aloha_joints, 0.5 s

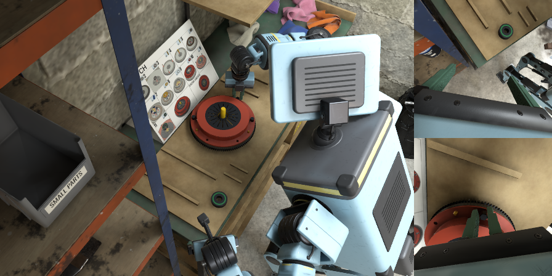R joints 134 40 -93 98 -82 93 -63, 540 -199 71, 0 0 -100, -86 -51 0, 18. L joints 149 115 -78 138 119 -93 -15, 289 398 154, 33 -35 -88, -72 -70 0, 110. Torso joints 299. Base. Camera 89 724 1237, 31 -48 -82, -84 -55 0
[2.606, 2.000, -1.366, 2.409, 2.079, -1.629, -0.267, 1.00, 2.342, 0.697, -1.621, 1.705, -1.424, 1.616, -1.098, 0.17, 0.299, 0.000, 0.000, 0.000]

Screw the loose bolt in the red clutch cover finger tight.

[2.606, 2.000, -1.366, 2.409, 2.079, -1.629, -0.267, 1.00, 2.344, 0.699, -1.622, 1.709, -1.423, 1.614, -0.968, 0.00, 0.299, 0.000, 0.000, 0.000]
